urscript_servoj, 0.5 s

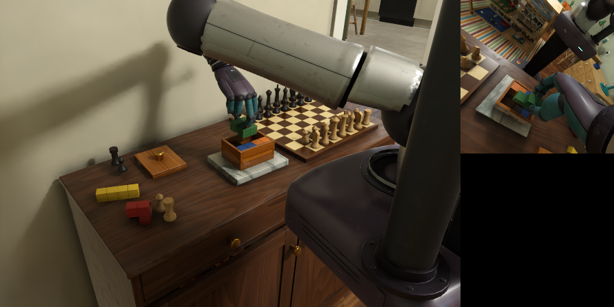R joints -40 74 -70 72 47 105 143, 532 32 131, 1 0 -100, -99 -17 -1, 19, tips 15 29 124, 24 63 125, 6 63 126, -10 43 56, -22 41 51. Torso joints 678. Base. Camera -211 449 537, 77 -39 -51, -46 -89 -1
servoj([-0.7016, 1.2924, -1.2199, 1.2588, 0.8194, 1.8406, 2.5005])
rq_move(205)
set_thumb([0.015, 0.029, 0.124])
set_index([0.024, 0.063, 0.125])
set_middle([0.006, 0.063, 0.126])
set_ring([-0.010, 0.043, 0.056])
set_little([-0.022, 0.041, 0.051])
set_torso([0.678])
set_base([0.000, 0.000, 0.0000])

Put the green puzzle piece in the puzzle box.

servoj([-0.6969, 1.2894, -1.2164, 1.2713, 0.8363, 1.8484, 2.5343])
rq_move(244)
set_thumb([0.016, 0.043, 0.120])
set_index([0.023, 0.057, 0.124])
set_middle([0.006, 0.055, 0.123])
set_little([-0.021, 0.041, 0.051])
set_base([0.000, 0.000, -0.0001])
